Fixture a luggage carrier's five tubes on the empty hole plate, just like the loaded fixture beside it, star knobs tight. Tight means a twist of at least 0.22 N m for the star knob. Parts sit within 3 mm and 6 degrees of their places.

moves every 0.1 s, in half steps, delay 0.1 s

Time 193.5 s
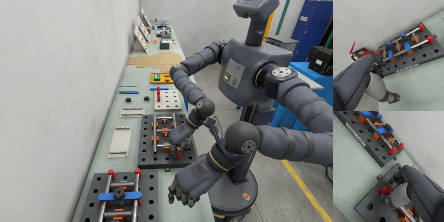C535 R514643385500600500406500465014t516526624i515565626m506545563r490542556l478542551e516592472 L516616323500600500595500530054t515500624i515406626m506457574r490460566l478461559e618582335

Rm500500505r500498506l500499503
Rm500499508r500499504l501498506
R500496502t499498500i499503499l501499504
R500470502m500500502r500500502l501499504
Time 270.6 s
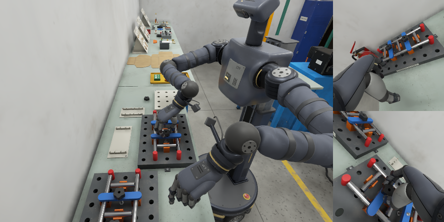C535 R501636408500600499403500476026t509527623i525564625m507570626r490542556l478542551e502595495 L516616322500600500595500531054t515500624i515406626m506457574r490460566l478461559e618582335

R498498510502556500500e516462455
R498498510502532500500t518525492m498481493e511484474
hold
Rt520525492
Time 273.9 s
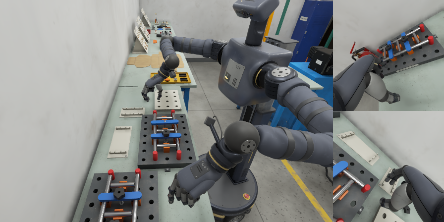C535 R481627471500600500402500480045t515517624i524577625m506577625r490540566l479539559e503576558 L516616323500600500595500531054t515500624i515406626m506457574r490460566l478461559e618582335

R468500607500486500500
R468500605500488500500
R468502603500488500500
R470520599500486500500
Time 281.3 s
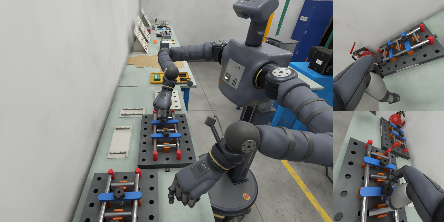C535 R499635434500600499452500412028t515526624i524568625m506568625r490543556l478542551e497591536 L516616323500600500595500531054t515500624i515406626m506457574r490460566l478461559e618582335

R500502500502596500500t500509498i499495498m500494498e497504418
R500500502502560500500t500503500i500498500m500498500
R500500502502522500500t500499500i500501500m500501500
Rt500498500i500503500m500502500
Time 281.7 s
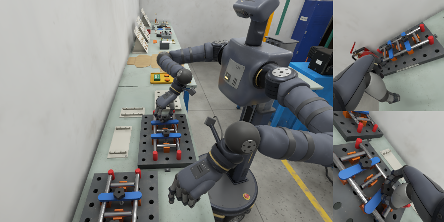C535 R499635434500600499409499458028t514525624i524568625m506568625r490543556l478542551e497592522 L516616322500600500595500531054t515500624i515406626m506457574r490460566l478461559e618582335

Rt500497500i500504500m500503500
Rt500496500i500504500m500504500
Rt500495500i500507500m500506500r500498504l500498503
Rt501495500i500505500r500499503l500499503
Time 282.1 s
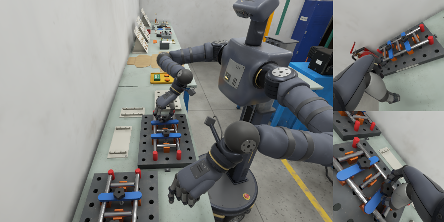C535 R499635434500600499408500460035t514522624i524572625m506572626r490543556l478542551e497592522 L516616323500600500595500531054t515500624i515406626m506457574r490460566l478461559e618582335

Rr500498507l501498505
Rr500499504l501499502
R498500500l500500502
R490500496r500500502l501499503
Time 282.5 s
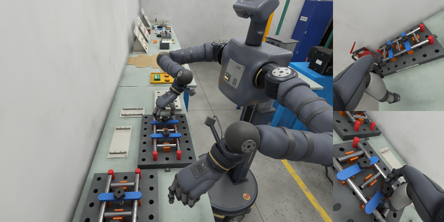C535 R499635434500600500408500460045t515517624i524577625m506577626r490540562l478540555e497592522 L516616323500600500595500531054t515500624i515406626m506457574r490460566l478461559e618582335

R484500489
R487500476r500500502l501499503
R487500462r500500502e501492464
R475500463r500500502
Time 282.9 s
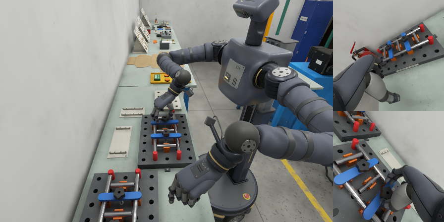C535 R497635432500600500408500460049t514513624i524577625m506577626r490540564l479539558e497592520 L516616323500600500595500531054t515500624i515406626m506457574r490460566l478461559e618582335

R461500475t501507500
R454500500t499509500
R457500524t497510500
R472500543t494508500
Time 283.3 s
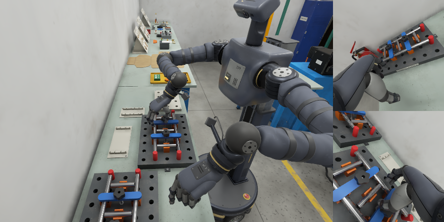C535 R491635426500600500408500460049t520514625i524577625m506577626r490540566l479539559e497591516 L516616322500600500595500531054t515500624i515406626m506457574r490460566l478461559e618582335

R496504552t491502500
R522504545t491496500
R541504528t494492500
R548502500t498490501e500500488
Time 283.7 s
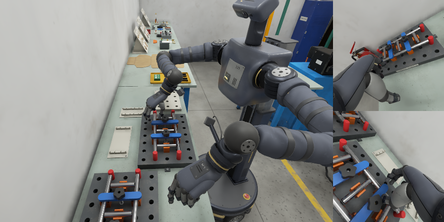C535 R489635435500600499408500460035t513527624i524577625m506577626r490540566l479539559e497592525 L516616323500600500595500531054t515500624i515406626m506457574r490460566l478461559e618582335

R543502478t501491501e499496468
R525500461t504493501
R504500452t507497501 L502500498
R479500459t509502500
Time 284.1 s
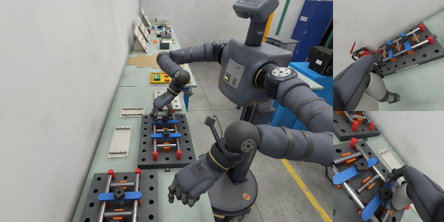C535 R496635432500600500408500460050t507512624i524577625m506577626r490540566l479539559e497592520 L516616323500600500595500531054t515500624i515406626m506457574r490460566l478461559e618582335

R461500475t508507500
R454500500t505510500 L496502500
R457500524t500511499
R472500543t496510499
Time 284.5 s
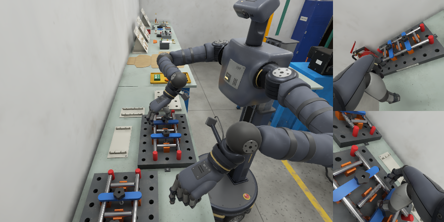C535 R491635426500600500408500460051t521511625i524577625m506577626r490540566l479539559e497592516 L517616322500600500595500531054t515500624i515406626m506457574r490460566l478461559e618582335

R494502552
R522504545t491497501e499496538
R543506530502498500500t491492501e499496518
R550504504t494487502e500502492
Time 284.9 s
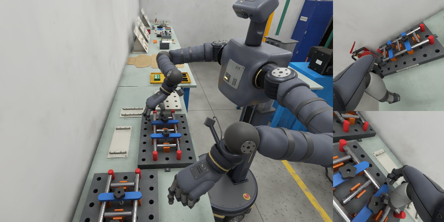C535 R488634434500600499408500461033t517529622i524577625m506577626r490540566l479539559e496591524 L516616323500600500595500531054t515500624i515406626m506457574r490460566l478461559e618582335

R547502478t498486502
R528502459t502489501
R504502450t506494501 L502500498
R479500459t509500501
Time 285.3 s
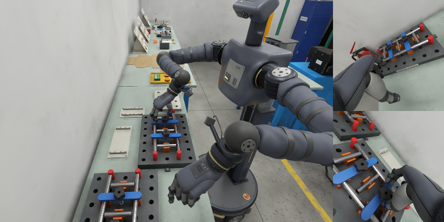C535 R496635432500600500408500460050t507512624i524577625m506577626r490540566l479539559e497592520 L516616323500600500595500531054t515500624i515406626m506457574r490460566l478461559e618582335

R463500477t508506501
R454500502t505510500 L496500502
R455500524t501513500
R472502543t495513499
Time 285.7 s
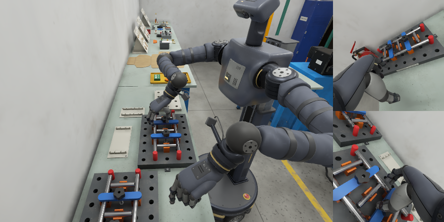C535 R491635426500600500409500460055t522507625i524577625m506577626r490540566l479539559e497592516 L517616322500600500595500531054t515500624i515406626m506457574r490460566l478461559e618582335

R494504552t493507499
R520506547t491499500e499496540
R541506532t489491501e499498522
R552506504t490486502
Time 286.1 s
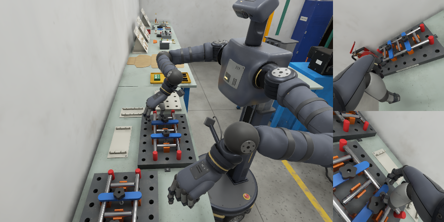C535 R488635434500600500408500461031t520531622i524577625m506577626r490540566l479539559e496591524 L516616323500600500595500531054t515500624i515406626m506457574r490460566l478461559e618582335

R549504476t495484502
R528500459t501487501
R504500452t506493501 L502502496
R479500459t508499501
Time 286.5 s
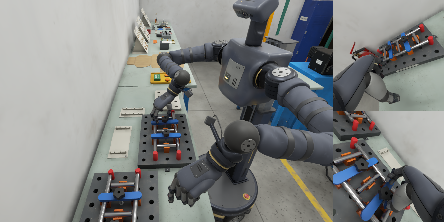C535 R496635432500600500408500460050t505512624i524577625m506577626r490540566l479539559e497592520 L516616323500600500595500531054t515500624i515406626m506457574r490460566l478461559e618582335

R463500475t508505501
R454500500t506510501 L496500502
R455502524t502514500 L496500502
R470502543t496514500
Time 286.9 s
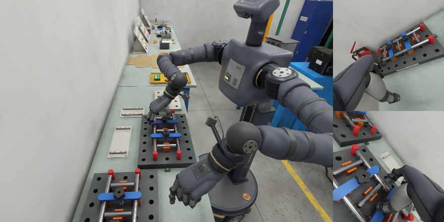C535 R491635426500600500409500460056t520506625i524577625m506577626r490540566l479539559e497592516 L517616322500600500595500531054t515500624i515406626m506457574r490460566l478461559e618582335

R490504554t489512499e498498550
R518504549t487502500e499496540
R541506534t488493500
R550504504t493489501
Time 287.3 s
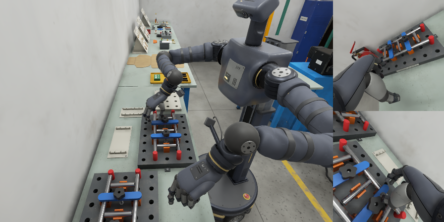C535 R488635434500600500408500461033t518529623i524577625m506577626r490540566l479539559e496591524 L516616323500600500595500531054t515500624i515406626m506457574r490460566l478461559e618582335

R547502476t497487501
R528502459t502489501
R506502452t507493501 L502502498
R479502459t510500501
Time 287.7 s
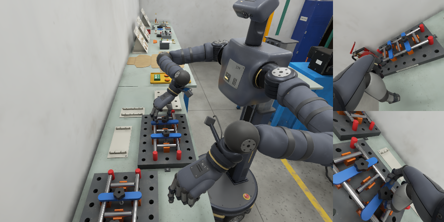C535 R496636432500600500408500460049t505513623i524577625m506577626r490540566l479539559e497592520 L516616323500600500595500531054t515500624i515406626m506457574r490460566l478461559e618582335

R461500475t509506501
R454500500t506511501
R453500520t502514501e497494528 L496500502
R457502518t496516500e497492522
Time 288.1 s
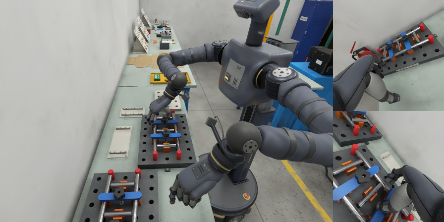C535 R491636426500600500409500459057t521505624i524577625m506577626r490540566l479539559e497592516 L517616322500600500595500531054t515500624i515406626m506457574r490460566l478461559e619582335

R468502505t490517500
R501504486t488513499
R541500469t495502499
R565498486t498496500
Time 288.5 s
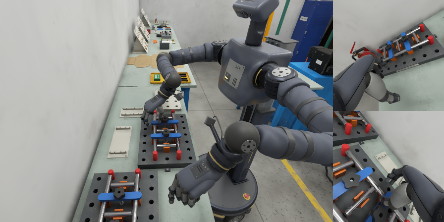C535 R487636426500600500408500460040t517522624i524577625m506577626r490540566l479539559e497591516 L516616323500600500595500531054t515500624i515406626m506457574r490460566l478461559e618582335

R565500516t499494500
R540500548e497500532
R516500563e496498550
R504500544e497496540
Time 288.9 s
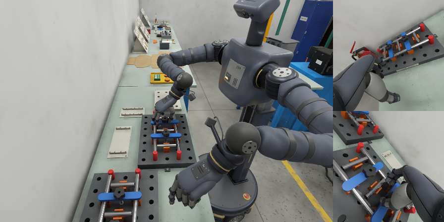C535 R499636428499600500408500460044t515518624i524577625m506577626r490540566l479539559e497593516 L516616322500600500595500531054t515500624i515406626m506457574r490460566l478461559e618582335

Re499502514
hold
hold
R498500500500458500500
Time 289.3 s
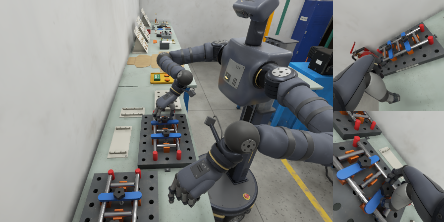C535 R499636434500600500408500460045t514517624i524577625m506577626r490540566l479539559e497593521 L516616323500600500595500531054t515500624i515406626m506457574r490460566l478461559e618582335

R498500502500416500500e499486572
R500498506500400500500
R500498502498406500500
R498498498496440500500
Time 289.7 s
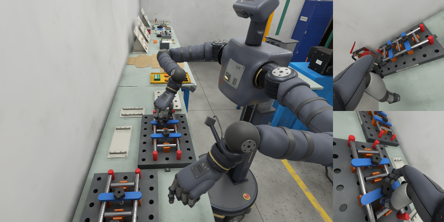C535 R499636434500600501438501421045t514517624i524577625m506577626r490540566l479539559e497590532 L516616323500600500595500531054t515500624i515406626m506457574r490460566l478461559e618582335

hold
hold
R500500502500500500500t501504500i500496500m500495500
Rt501505500i500495500
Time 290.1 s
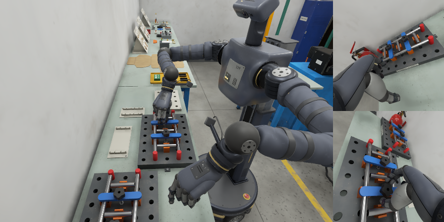C535 R499636434500600500461500408045t514517624i524577625m506577626r490540566l479539559e497590537 L516616323500600500595500531054t515500624i515406626m506457574r490460566l478461559e618582335

Ri500495500m500495500
Rt500504500i500495500m500494500
Rt500503500i500495500m500495500
Rt500503500i500495500m500494500
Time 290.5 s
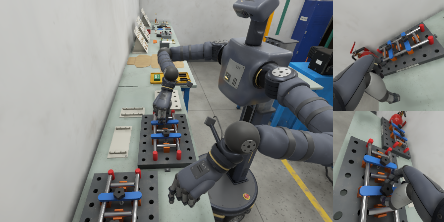C535 R499636434500600500461500408034t515522624i524571625m506570626r490540566l479539559e497590537 L516616323500600500595500531054t515500624i515406626m506457574r490460566l478461559e618582335

Rt500504500i500499500m500500499
Rt500504499i499497499m500497498
Rt501514497i499492498m500492497r500500498l500501498
Rt502522493i498487496m500487495r500500497l501500497
R502498500500502500500t502524492i498486496m500486495l501500497
R502498500500516500500m500486495r500500497l501500497
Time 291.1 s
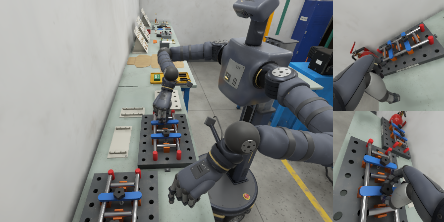C535 R499636434500600500461500408028t515525624i524568625m506568625r490540564l479539558e497590537 L516616323500600500595500531054t515500624i515406626m506457574r490460566l478461559e618582335

R500498500500536500500r500500497
R500500500500562500500l500500498e495500466
R500500502500582500500t505524493r500500497l500500498
R500498502500592500500
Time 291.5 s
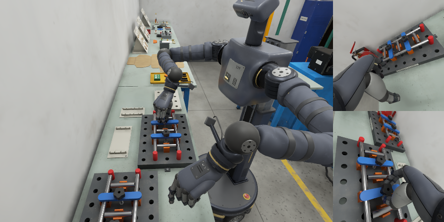C535 R499636434500600500438500421027t511526624i524567625m507568625r490540561l479539555e497590533 L516616323500600500595500531054t515500624i515406626m506457574r490460566l478461559e618582335

R502498500500594500500t509523493r500501497l500501498
R502498500502594500500e505506408
R502498498502594500500t513523493r500501498e503466408
R502498498502594500500t514523493r500501499l500501499e505432408
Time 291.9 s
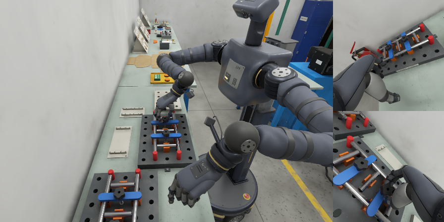C535 R499636434500600499402500478025t508527623i524566625m507566625r490541558l479540552e497593517 L516616323500600500595500531054t515500624i515406626m506457574r490460566l478461559e618582335

R502498500502590500500e511424414
R502498500502572500500t517524493r499501499l500501499e512436436
R502498498500550498500e512452456 Le500502500
R500498498500528498500t520524492i497488496m498487495r500501499
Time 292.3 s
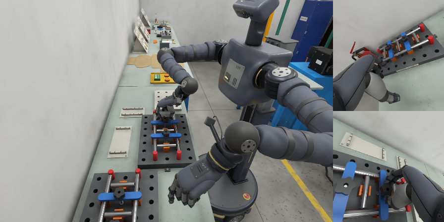C535 R499636434499600500408499539024t506528623i525566625m507566625r490542557l478541551e499579500 L516616323500600500595500531054t515500624i515406626m506457574r490460566l478461559e618582335

hold
hold
Rt516518495i498491497m499490496
Rt506506499i499497499m500497499
Rt500499500i500501500m501501500
